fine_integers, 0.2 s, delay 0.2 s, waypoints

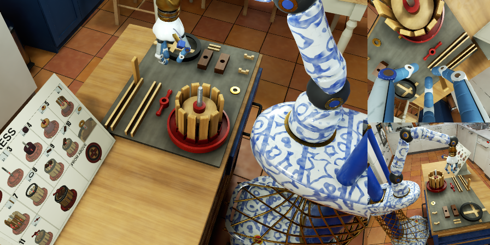R 536 5 228, 2 3 -100, 97 26 3, 26, tips 0 -32 147, 14 8 146, -13 8 147. Base. Camera 205 748 938, 22 -58 -79, -94 -35 0
53613,534,22763,-19127,-24881,-587,2619,0,-3220,14682,1352,790,14640,-1340,765,14676,0,0,0

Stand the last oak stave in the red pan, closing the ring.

60127,-1190,21935,-20352,-24033,-574,2705,0,-3221,14687,1321,776,14677,-1353,765,14673,5,-19,-5
